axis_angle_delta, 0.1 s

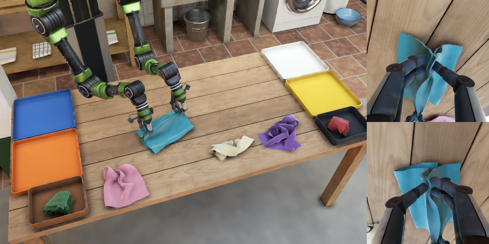R 622 -64 90, 0 0 -100, -100 5 0, 4, tips 0 -9 145, 12 13 147, -12 12 147. L 617 146 94, 1 0 -100, 100 10 1, 7, tips 0 15 145, 12 -8 147, -12 -10 146. Base. Camera 1622 -606 1393, -53 41 -74, 62 79 0

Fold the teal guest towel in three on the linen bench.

right position: 2.8 -0.1 3.1; rotation: -0.88 -0.42 -0.21 0.2; gripper: 0.0; thumb: 0.0 0.8 -0.3; index: 0.0 -0.7 -0.2; middle: 0.0 -0.7 -0.3
left position: 2.8 0.1 2.9; gripper: 0.0; thumb: 0.0 -0.8 -0.3; index: 0.0 0.7 -0.3; middle: 0.0 0.5 -0.2
base: 0.0 0.0 0.0
